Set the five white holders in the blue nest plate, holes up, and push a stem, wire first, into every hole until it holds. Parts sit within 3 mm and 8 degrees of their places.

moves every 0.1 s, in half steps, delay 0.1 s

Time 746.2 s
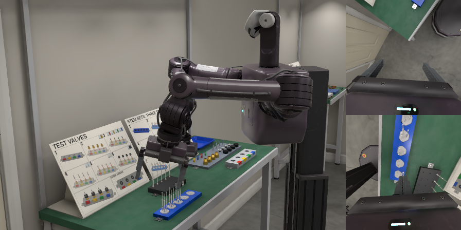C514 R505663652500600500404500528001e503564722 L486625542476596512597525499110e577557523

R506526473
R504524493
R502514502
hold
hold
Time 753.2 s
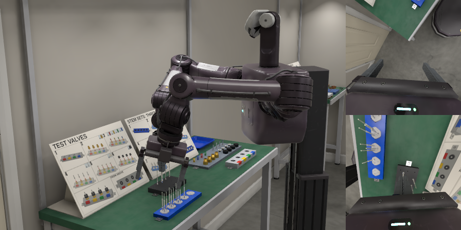C514 R483662665500600500404500528001e505563728 L486625542476596512597525499110e577557523

R572502447
R564506454
R545516470
R526526485
R511524496
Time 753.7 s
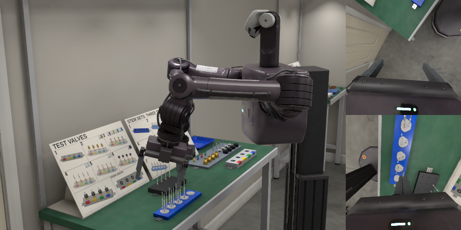C514 R503664649500600500404500528001e502565717 L486625542476596512597525499110e577556523

R502516502
R502508502
hold
hold
hold
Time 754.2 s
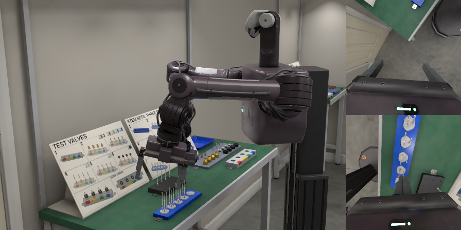C514 R504668649500600500404500528001e501568716 L486625542476596512597524499110e577556523

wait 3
R502500502
R502502502
R502504502
R502504500
R502504500
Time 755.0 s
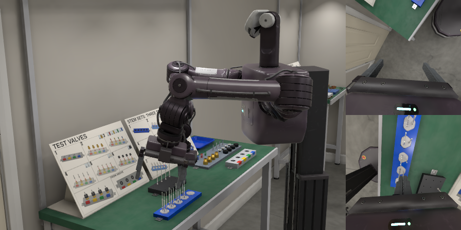C514 R504669649500600500404500528001e501568715 L486625542476596512597525499110e577556523

R502504502
hold
hold
hold
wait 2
R502498502
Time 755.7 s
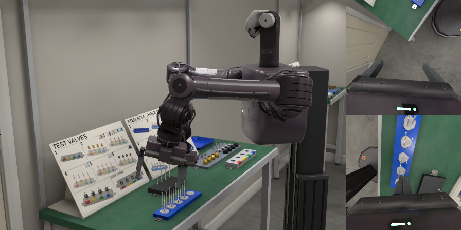C514 R504670649500600500404500528001e501569715 L486625542476596512597525499110e577556523

hold
R502498502
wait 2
R502506502
R502512502
R502512502
R502514502
hold
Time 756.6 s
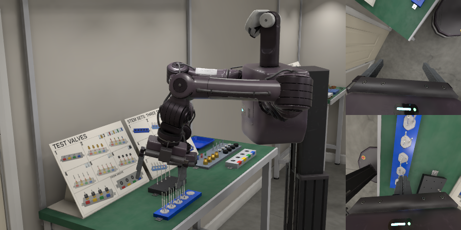C514 R504671649500600500404500528001e501569715 L486625542476596512597525499110e577556523

hold
R502504502500500500510
R502498502500500500511
hold
hold
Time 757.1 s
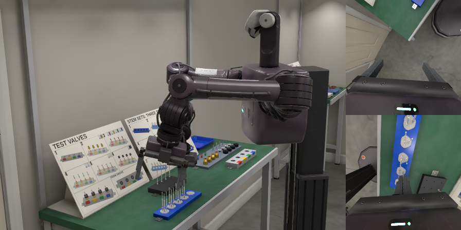C514 R504671649500600501404500528005e501569715 L486626542476596512597524499110e576556523

hold
R504494503
R502480502
R499466504500502502500e504478503
R486462518500512502500e506474520
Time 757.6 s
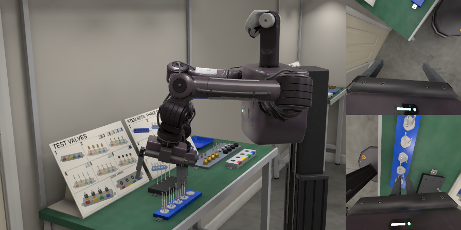C514 R504668649500600500404500528012e501568715 L486625542476596512597525499110e577557523

R472466537500526500500
R461478551500532500500
R456492558500530500500
R454500558500530500500
R454500558500532500500
